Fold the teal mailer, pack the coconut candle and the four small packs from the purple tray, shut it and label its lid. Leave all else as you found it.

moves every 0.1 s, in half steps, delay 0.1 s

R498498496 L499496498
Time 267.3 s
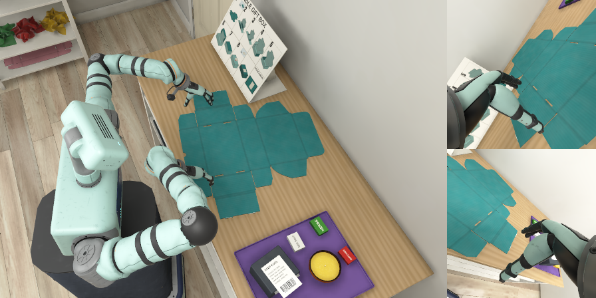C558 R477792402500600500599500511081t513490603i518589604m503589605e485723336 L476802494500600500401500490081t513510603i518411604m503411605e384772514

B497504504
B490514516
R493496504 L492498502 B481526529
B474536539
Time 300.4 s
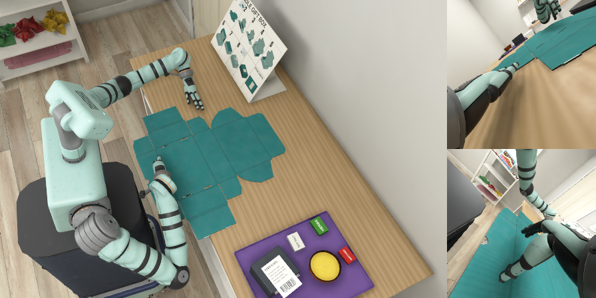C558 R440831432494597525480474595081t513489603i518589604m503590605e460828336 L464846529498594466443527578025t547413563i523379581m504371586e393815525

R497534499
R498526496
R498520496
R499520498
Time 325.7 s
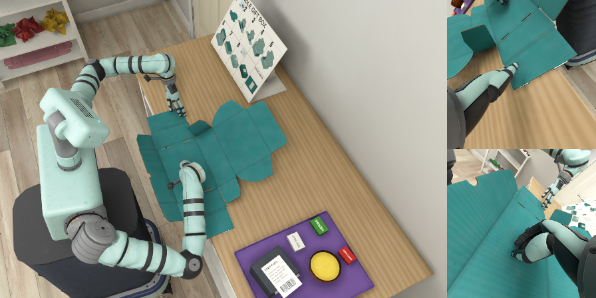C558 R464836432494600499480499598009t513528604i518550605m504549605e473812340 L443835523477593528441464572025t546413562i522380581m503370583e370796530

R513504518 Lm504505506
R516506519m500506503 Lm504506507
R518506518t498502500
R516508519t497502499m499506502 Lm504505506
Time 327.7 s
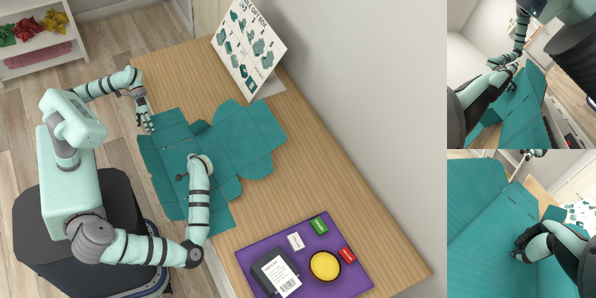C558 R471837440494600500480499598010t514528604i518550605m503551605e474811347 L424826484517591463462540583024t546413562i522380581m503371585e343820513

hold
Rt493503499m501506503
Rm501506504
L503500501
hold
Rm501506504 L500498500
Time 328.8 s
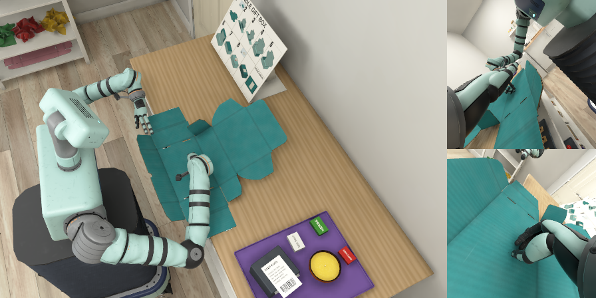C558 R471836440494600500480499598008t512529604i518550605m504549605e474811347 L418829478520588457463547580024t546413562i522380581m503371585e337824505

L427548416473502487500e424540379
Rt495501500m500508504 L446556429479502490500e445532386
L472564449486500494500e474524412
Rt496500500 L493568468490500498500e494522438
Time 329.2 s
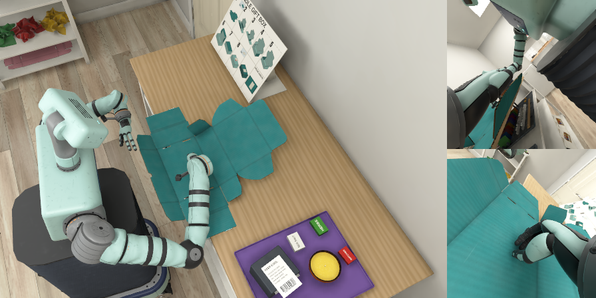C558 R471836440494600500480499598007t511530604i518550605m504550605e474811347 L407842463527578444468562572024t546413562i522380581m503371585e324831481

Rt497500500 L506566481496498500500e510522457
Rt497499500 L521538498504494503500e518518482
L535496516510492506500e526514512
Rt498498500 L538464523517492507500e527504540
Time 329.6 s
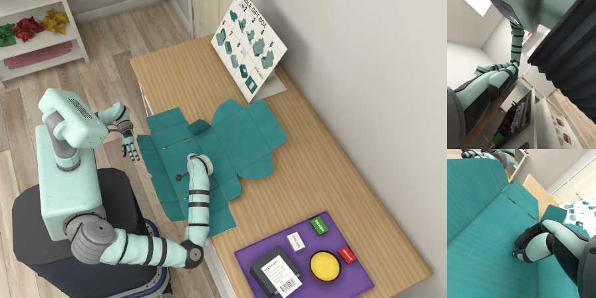C558 R471836440494600500480499598007t511530604i518550605m504550605e474811347 L411850462527579446464561571024t546413562i522380581m503371585e328836477

L535446525521496512500e526492565
Rm500508504 L533442526521498512500m500501501
Rt499498501 L538444528521500512500
Rt499498501 L547452528521500510500
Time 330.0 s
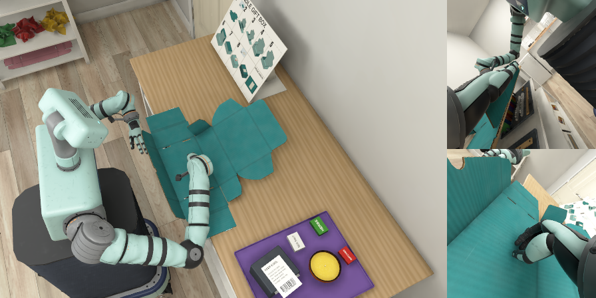C558 R471836440494600500480499598008t511530604i518550605m504550605e474811347 L420838469520591462458542580024t546413562i522380581m505373587e336832494

Rm500509505 L553462529518500509500m499500500
Rt500497501 L556476532519498511500m498499500e572478567
L559490533521498512500e573478557
Rt501497501 L558502531525498514500m496498498e571472552
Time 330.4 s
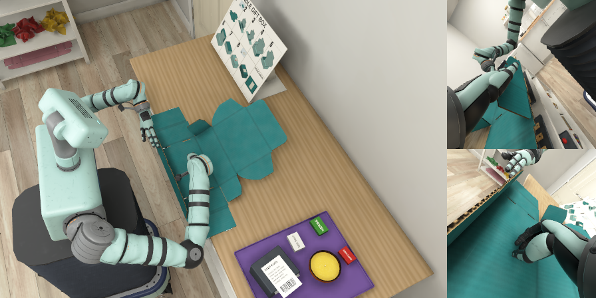C558 R471836440494600500480499598008t511530604i518550605m504549605e474811347 L431834476513596475456528585024t546413562i522380581m508372587e351827510

Rt501496501 L552512528529498517500m495498498e567468545
Rm500510504 L537510520524498512500m495498498e548476529
Rm500511504 L515504508m494499499
Rt502496500 L490496494494496496500m489501502
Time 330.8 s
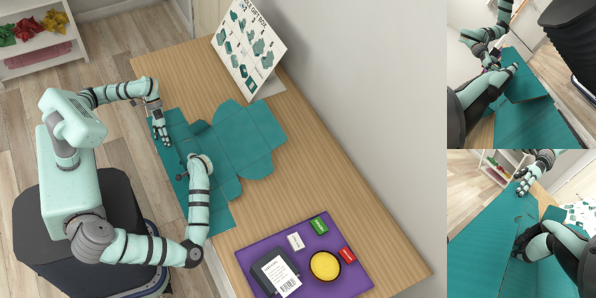C558 R471836440494600500480499598008t511529604i518550605m504549605e474811347 L438836481506599490456512589026t546413562i523380581m513368581e362822516

Rt502496501 L464484478477496489500m488501503
Rm499511504 L446484469470496486500m489501501
Rt503496502 L437494464473496487500m490501501e420534439
Rm499512505 L436504467477496494500m492500500e422528438
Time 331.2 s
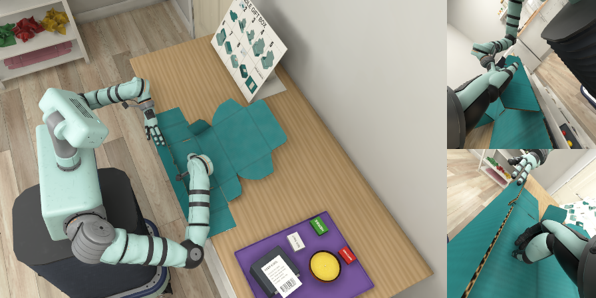C558 R471836440494600500480499598008t511530604i518550605m504550605e474811347 L428833474515595472456532584025t546413562i522380581m501369584e347827507

Rt503495502 L436512476475492504500m495502501e423512445
Rt504494501 L435510495472484521500m496501501e422488461
L430504513470476538500m498501501
Rt504493501 L428500522468472547500m499501500
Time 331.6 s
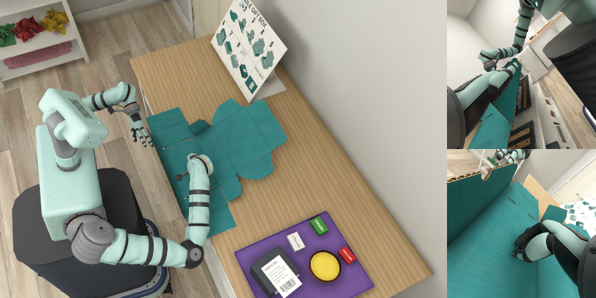C558 R471836440494600500480499598008t511530604i518550605m503550605e474811347 L413835473507589455442540570024t546413562i522380581m496371586e330825499

Rt505493502 L429500524469472549500m505499498
L448498517476480537500m507499499
Rm499513505 L478498504m507499499
R500520496t506493502 L497498499498498505500
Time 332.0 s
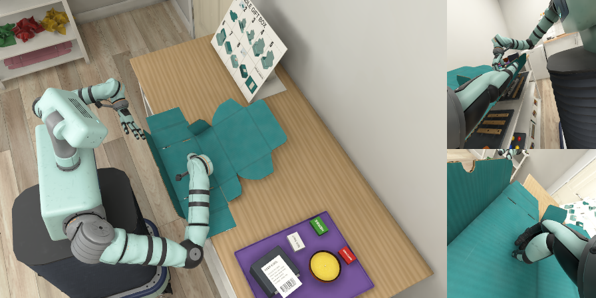C558 R471836440494600500480499598008t511529604i518550605m503549605e474811347 L402835476493580441423533554025t546413562i522380581m502371585e320816498

hold
hold
Rm499513505 Lt505503501
Rt507492502 Lt521520509i499503503m500503502
Rm499514505 Lt524548523i497507506m500507504
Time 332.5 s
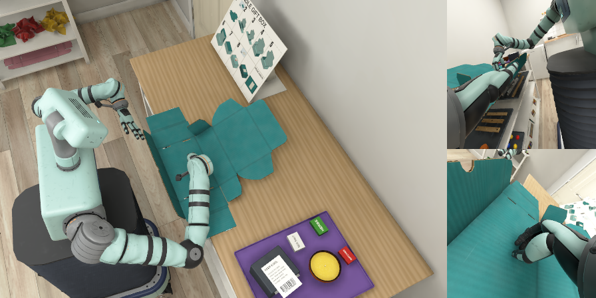C558 R471836440494600500480499598008t511529604i518550605m503549605e474811347 L402835476492580441422532554026t548414563i522380581m504372586e320816499

Lt506576532i496509507m500511504
Rt507492502 Lt469590526i496508506m500515503
Lt446578509i498504503m500511501
Lt454550496
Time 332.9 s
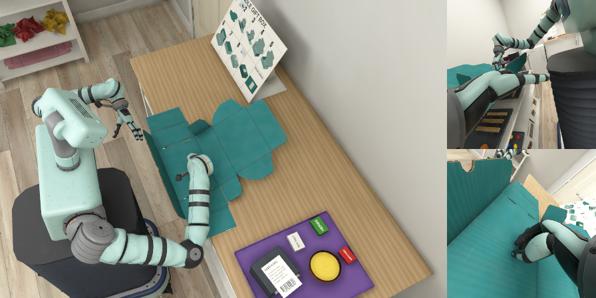C558 R471836440494600500480499598008t512529604i518550605m503550605e474811347 L402835476492580441422532554081t553494598i518389589m504386591e320816499

Lt473525491
Rt507491502m499515505 Lt488511493
hold
L504500498494494505500t497496503i500505504m500505504
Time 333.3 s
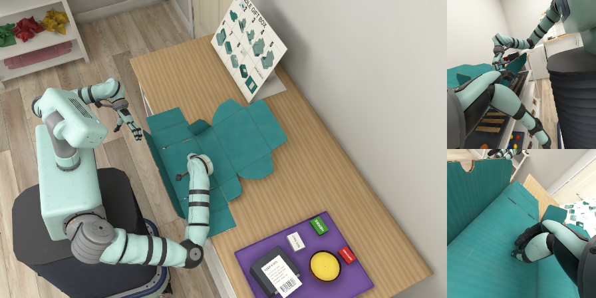C558 R471836440494600500480499598008t513529604i518550605m503550605e474811347 L402835476492580441422532554081t515530591i518390590m504389591e320816499

L513504498479482517500t499489508i500511508m500510508
L521506498468472525500i500512509m500512509e502514490
L523506497465468529500t500492505i500512508m500512508e502516486
L523506497463468530500t500495503i500511508m500512508
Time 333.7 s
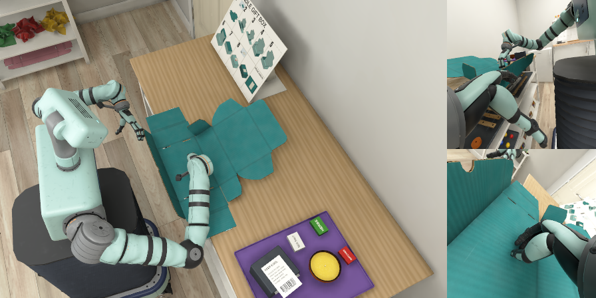C558 R471836440494600500480499598009t514529604i518550605m503550605e474811347 L405836475492567427411528536081t513522597i518400597m504399599e320818497

Rt505491502m499515505 L523506497463466530500i500511507m500512506
L522506496465466529500t500496502i500512505m500512503
L522506496465468529500t500495503i500513503m500512501
Rt504491502 L523500497470472524500t500492504i500512501m500512500
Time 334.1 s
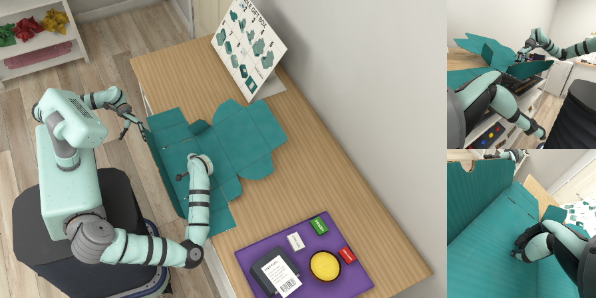C558 R471836440494600500480499598009t514529605i518550605m503550605e474811347 L410837474500543410401512506081t513517600i518414605m504414605e319819494

Rm499516505 L529490504479480517500t500493503i500507499m500512500
L537482511489490510500t500489503m500512500
L546480515496496504500t500488502i500506499m500512500
Rt503490502 L550480515500498500500t500489501i500504500m500504500
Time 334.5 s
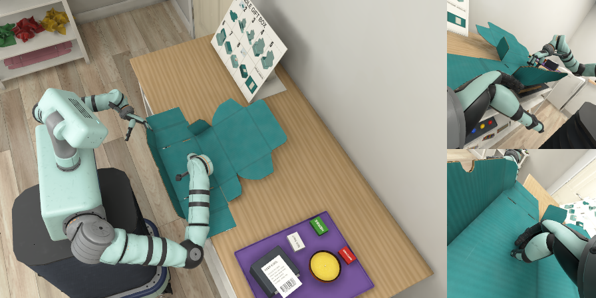C558 R471836440494600500480499598009t514529605i518550605m503550605e474811347 L418834475507531405400500493067t513507604i518425605m504429605e323820498

L550480511t500488500i500505500
L545476500504498500500t500498500i500492500m500489500
L538474481507498501500i500490500
Rt502490501 L527472464509498500500t500504500i501488499m500491500e517502512
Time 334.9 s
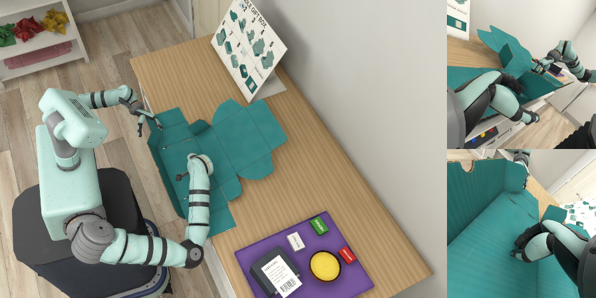C558 R471836440494600500480499598009t514529605i518550605m503550605e474811347 L428830476507533406400500492056t513496605i517427606m504427605e330820505

L517472453509496500500t500508500i501486498m500492500
L507478447507496501500t500503500i501492499m500497500
Rt501491502 L501484444507496501500i501495499
L504492446506494499500t500496500i500507501m500506500
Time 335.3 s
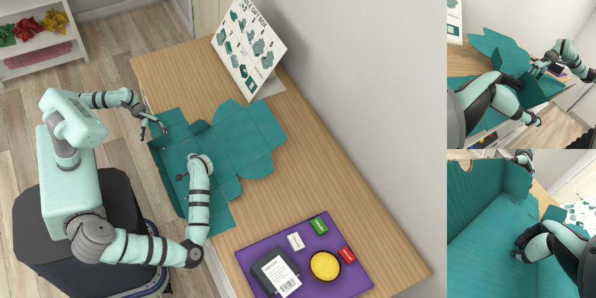C558 R471837440494600500480499598010t514528604i518550605m503550605e474811347 L431825466509539408401500490074t513503605i518414605m504419605e331820506

L512502453502492499500t500491499i500514501m500511500
L520508463498492501500t500491500i500515501m500512500
Rt500491502 L529512477497490499500t500491499i500512500m500512500
Rm500516506 L528512488497490499500t499490500i500511500m500512500
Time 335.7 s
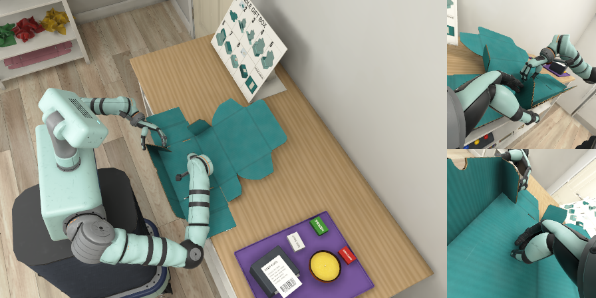C558 R471837440494600500480499598009t514528604i518550605m503550605e474811347 L434827457515540409401500484053t513494605i518427606m504430605e334824503

L515506495t500502500i500511500m500503500
Li500512500m500497500
Li500513500
Rt499491502m499517506 Lt500495500i500501500m500503500
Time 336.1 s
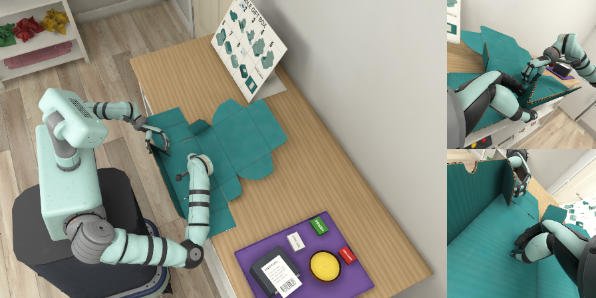C558 R471836440494600500480499598009t514528604i518550605m504550605e474811347 L437828456518539410402500481045t513494605i518440606m504434605e335826502

Lt501485499i500500499m500507499
Lt501478497i500501498m500509498
Rt498491502 Li500506497m500506498
Lt500487497i499512497m500508499
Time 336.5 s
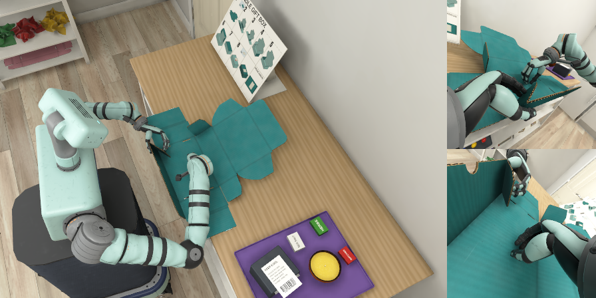C558 R471836440494600500480499598009t514529605i518550605m503550605e474811347 L437828456518539410402500480027t513481604i518442605m504440604e335826502

Li499512498m500507500
Lt500493499m500506500
Lt499497500i500503500
Rt498490501m500517505 Lt499500501i501499501m500502501
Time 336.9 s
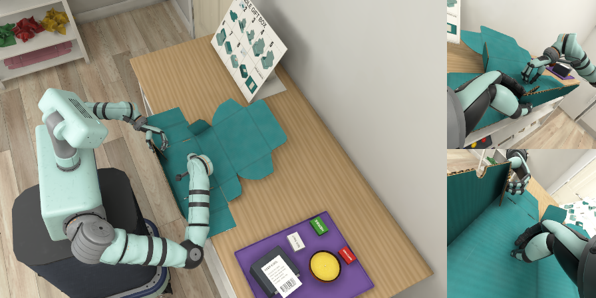C558 R471836440494600500480499598009t514529605i518550605m503550605e474811347 L437828456518539410402500481013t513475603i517452603m504448604e335826502

Rt497490501 Lt499499501i501500501
Lt500499500m500501500
Li499501499m500499499
Rm500517506 Lt501500499i499500499m500498499
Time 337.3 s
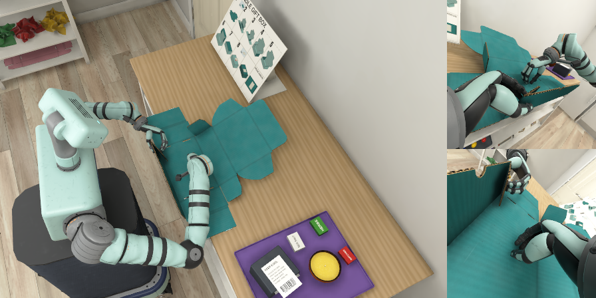C558 R471836440494600500480499598009t514528604i518550605m503550605e474811347 L437828456518539410402500481014t513476604i518451604m504449604e335826502

Lt501501499i499499499m500497500
Rt496491502 Lt500502499i500498500m500496500
Lt500502500i500497500m500496500
Lt500510501i500485502m500489501
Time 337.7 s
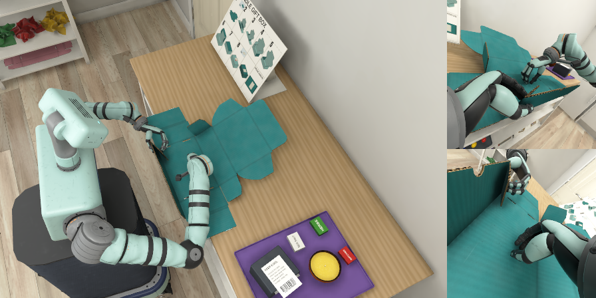C558 R471836440494600500480499598009t514529605i518550605m503550605e474811347 L437828456518539410402500481020t513479603i517449603m504445604e335826502

Lt500517501i500477501m500485501
Lt500518500i501476500m500487501
Rt495491501 Lt500512500i501481499
Lt500503500i501496500m500496500
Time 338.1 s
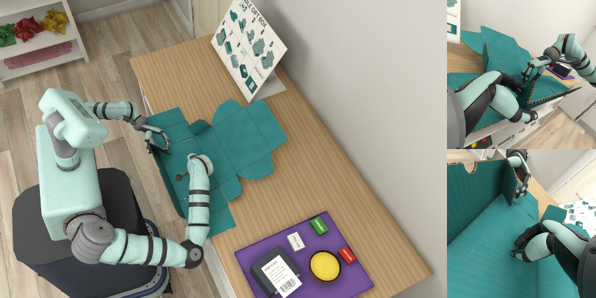C558 R471836440494600500480499598009t514529605i518550605m503550605e474811347 L437828456518539410402500481056t513496604i518424604m504431605e335826502

Lt500496501i500504501
L511478508t500499500i500504501m500494500e514498511
L530444525m500494500e540486540
L539430529508506498500t500499500i500501500m500497501e560470566
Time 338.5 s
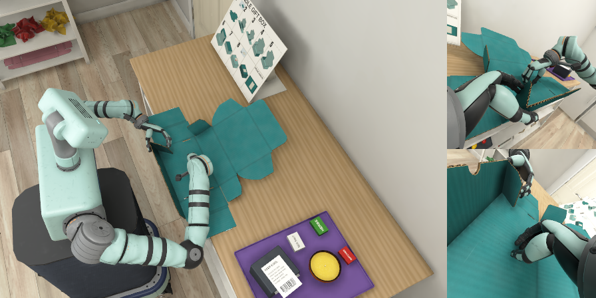C558 R471836440494600500480499598009t513528605i518550605m503550605e474811347 L440822459518539410402500481058t512496604i518426605m504426605e339824506

Rt495492501 L533436526521520492500m500501500e567458571
L533450521534532487500t500498500i500505500m500505500e578452566
L539460521543540483500m500505500e592450559
Rt494492501 L549466522548546480500i500505500m500505500e606450552
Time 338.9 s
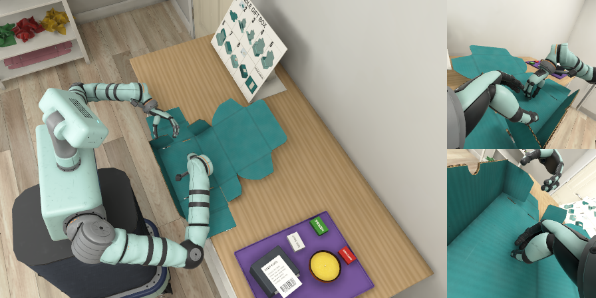C558 R471836440494600500480499598010t513528605i518550605m503550605e474811347 L447812464503558419401511504053t513495604i518430605m504428605e357814521

L559468524551546481500i500505500m500505500e615448541
L562476516551546481500i500505500m500509500e616452527
Rt494493501 L559490502549546482500i500505500m500505500e612464509
L555508486549546482500i500509500m500508500
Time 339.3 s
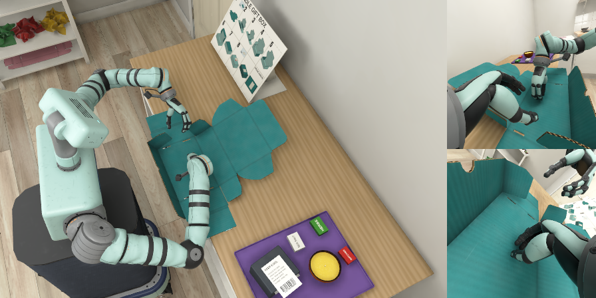C558 R471836440494600500480499598010t513528605i518550605m503550605e474811347 L460809468489585448412516545046t512495604i518435605m504436605e382804526

L551522472550546479500i500505500
L547532465550546479500i500508500m500510500
L543538465551544481500m500511500
L537548466539534485500i500505500m500505500
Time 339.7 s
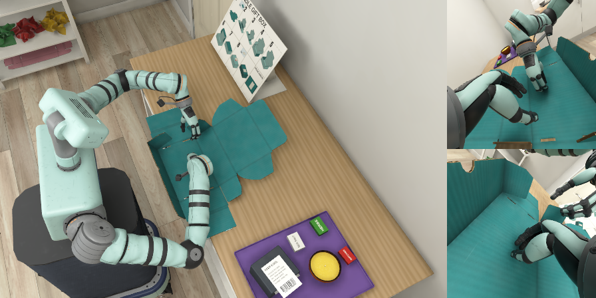C558 R471836440494600500480499598010t513528605i518550605m503550605e474811347 L470816463491599488436504577038t512495604i518443605m504445605e403801521

Rt494494500 L527562469518516491500i500505500m500505500
L519574470i500505500e512556465
L515578472t500493500i500502499m500502499e502560463
L511566481t500495500i500502500m500501500e496546470
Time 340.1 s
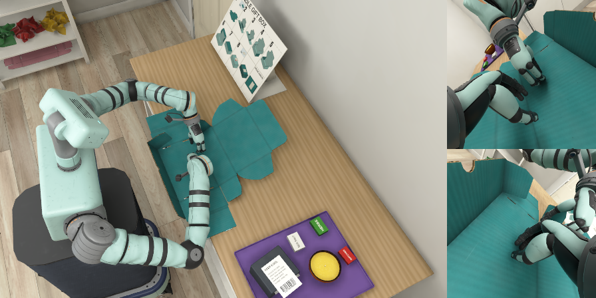C558 R471836440494600500480499598012t510526604i518550605m503550605e474811347 L476834456494600496442500581030t512492604i518449605m504450605e407811514

Rt497496501 L503544492t500490500i500501500e492528484
R500502496t498489501i500506501m501524504 L499524498t500488500e494516492
R503468492m501525504 Lt500486500
R512444476498498501500t502494500i500506500m501524501e517470485 Lt500485500
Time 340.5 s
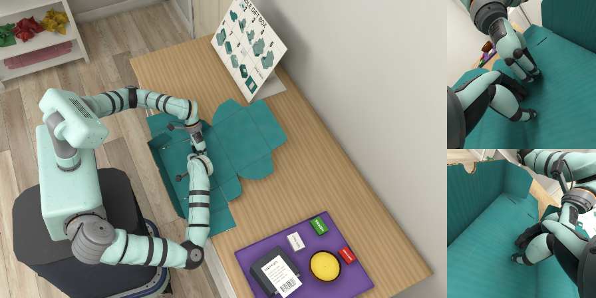C558 R471834439494600500480499598030t508519605i518554606m504568609e475809347 L476837455495600496442500581026t513489605i518449605m504450605e406814512

R534442447499494498500t504499500i500505500m500499498 L498514501t500484500
R550454421501490497500i500504500m499489497 Lt500492499i500502500
R560462405502488495500t502499499i500506500m499489497 Lt500487498i500504499m500502500
R565470402500488496500t501495500i500508500m499497498 Lt501483496i500507498m500504499
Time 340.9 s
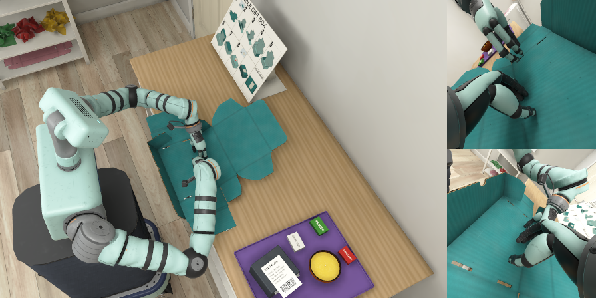C558 R480823423497600500474499597032t512518605i518560606m504565606e477802333 L476837456495600497441499581024t513487605i518451605m504450605e407814512

R572478408501488497500m500501499e495482436 Lt501481496
R582486419501490497500e492490453
R593496427502492499500t500497500i500503500m500502500
R603504433504494503500t500496500i500503500m500503500
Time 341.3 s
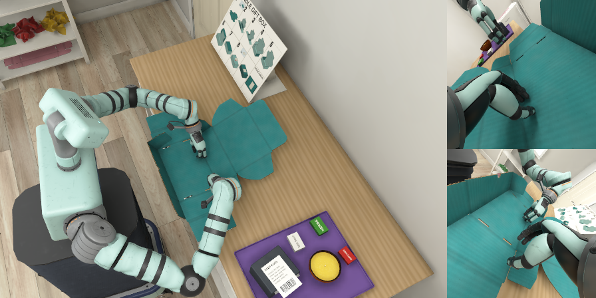C558 R498820405499600502467498594041t512513605i518566605m503566606e476799322 L476837456494600497441499581014t513481604i518457603m504454604e407814512

R605508436505494502500
R605508438504494500500t500496500i500503500m500504500
R607508442504496500500
R580506455503496501500
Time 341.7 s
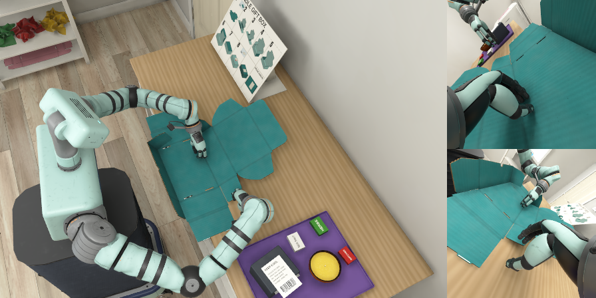C558 R521822392497600506463493593048t512509605i518570605m503570606e478796324 L476837456494600497442499581011t513479604i518457603m504454603e407814512

R537502479
hold
hold
hold
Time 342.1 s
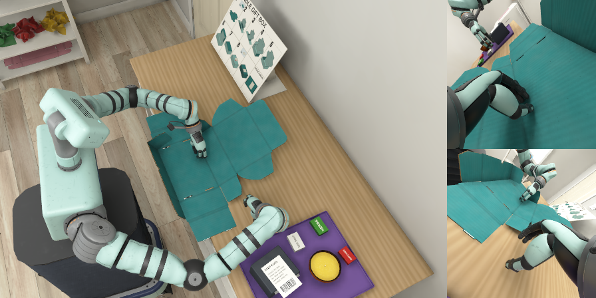C558 R525823389497600506462493592050t512508605i518570605m503571606e479794327 L476837456494600497442499581010t513478603i518457603m504454603e406814512

hold
R502500499
R504500498
R504500500
hold
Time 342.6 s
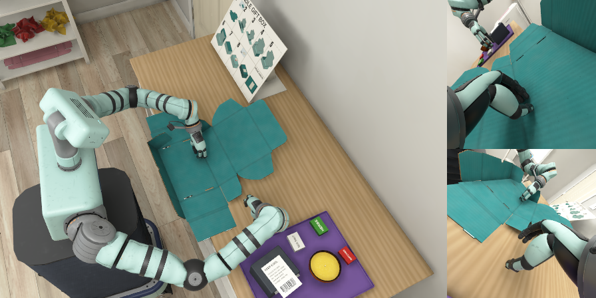C558 R526823389497600506462493592050t512508605i518570605m503571606e479794327 L476837456494600497442499581010t513478603i518457603m504454603e406814512

hold
R499500498
Ri500501500
Rt511505500i500508499m500503500
Rt535524495i501523496m500517501
Rt546544482i503537487m500537496
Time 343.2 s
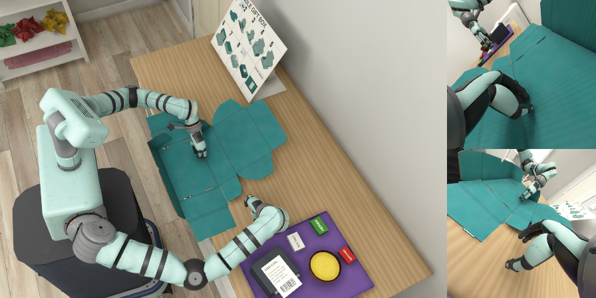C558 R526823389497600506462493592051t517510605i518574605m503572606e479794327 L476837456494600497442499581010t513478603i518457603m504454603e406814512

Rt536559467i504538481m500550484
Rt503562460i503526483m500541480
Rt489544469
Rt486523484i501508493m500509491
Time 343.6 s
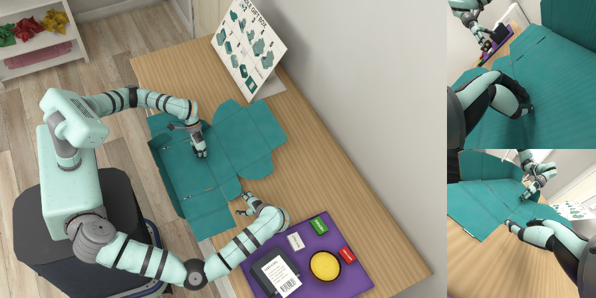C558 R526823389497600506462493592033t559573572i522614588m503623592e479794327 L476837456494600497442499581010t513478603i518457603m504454603e406814512

Rt495506495i500505495
R500502500t496502499
R504534498i500502498 L499514498
R504570496t498501500 L498518501
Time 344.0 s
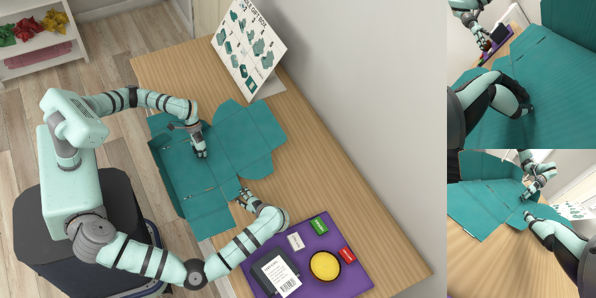C558 R526824389497600506462493592024t548587562i522619584m503628586e479796328 L476837456495600497442499581010t513478603i518457603m504454603e406814512

R505580497t499500502i501502497
R502574504t500500501
R493542517i500501498
R483506529i500501499
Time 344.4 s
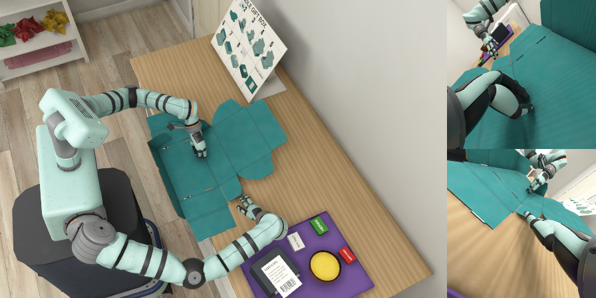C558 R526841389496600506462493592024t547587563i523619583m503628586e477803331 L476837456495600497442499581010t513478603i518457603m504454603e406814512

R471470523i500502498
R462444514502500499500i501503497m501501499
R453436522i502506493
R446442536i502509489m504503497
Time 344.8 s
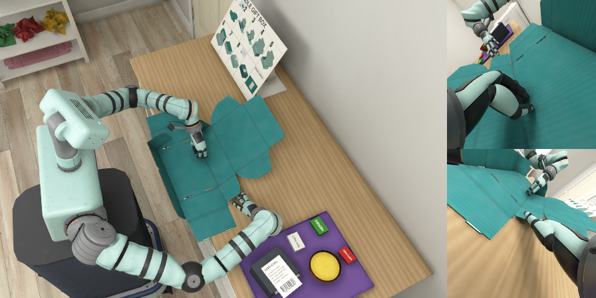C558 R520833392497600507463492593021t547587563i521614589m502627588e476801325 L476837456494600498442499581011t513479603i518457603m504455603e406814512

R452452547i502506492m501501499
R460466554498500501500
R470480564490500498500i500501499
R480494572483500493500i499499502m500502498
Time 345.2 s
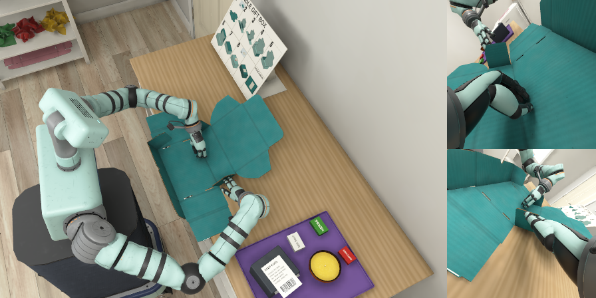C558 R510825404498600505462495593025t547587563i523622579m504628587e478799329 L476837456495600497442499581009t513477603i518457603m504454603e406814512

R490510570479500490500
R496522560480500492500m500502498
R501528547483500493500m500502498
R501530533486500494500m500502497
